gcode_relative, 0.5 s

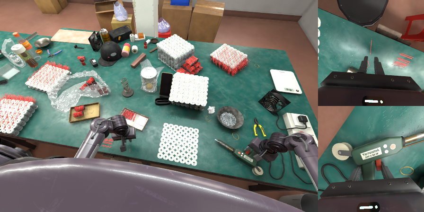R 410 -441 766, 0 0 -100, 61 79 0, 54. L 338 237 795, 0 0 -100, -31 95 0, 18. Base. Head 12 58. Camera 121 13 1567, 52 11 -85, 21 -98 0

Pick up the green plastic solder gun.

T1 G91 G1 X0.2 Y0.9 Z8.0 A0.0 B0.0 C0.0 S44.4
T2 G91 G1 X-6.4 Y-2.5 Z-12.8
